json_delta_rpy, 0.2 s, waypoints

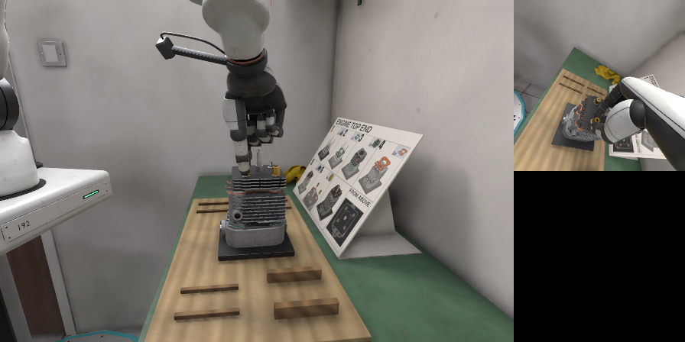R 565 108 1008, 1 0 -100, -4 100 0, 1, tips 21 50 176, 23 83 178, 10 63 90, -13 59 80, -31 59 72. Base. Camera 686 -410 1144, -18 94 -28, 98 18 -1

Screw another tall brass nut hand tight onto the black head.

{"arm": {"position": {"x": -0.1, "y": 0.1, "z": -1.0}, "rotation": {"roll": 0.0, "pitch": 0.1, "yaw": 23.0}, "grip": 0.02, "thumb": {"thumb_x": -0.7, "thumb_y": -1.5, "thumb_z": -0.1}, "index": {"index_x": 0.0, "index_y": 1.0, "index_z": 0.0}, "middle": {"middle_x": 0.0, "middle_y": -0.2, "middle_z": 0.2}, "ring": {"ring_x": 0.0, "ring_y": -0.3, "ring_z": -0.2}, "little": {"little_x": 0.9, "little_y": -0.6, "little_z": 0.8}}}
